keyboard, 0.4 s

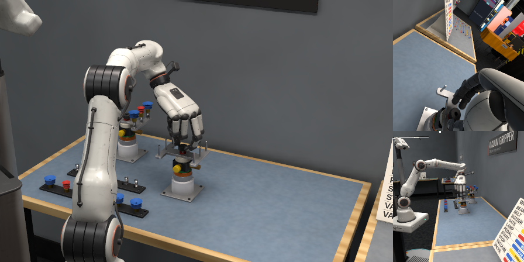R -29 741 1576, 0 100 0, 76 0 -65, 33, tips 21 39 177, 34 94 178, 9 94 178, -14 58 91, -31 56 83. Camera 917, 1 41 91, 100 -1 0

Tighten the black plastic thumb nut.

> s1 q40 ring 0 -1 1 little 1 0 1
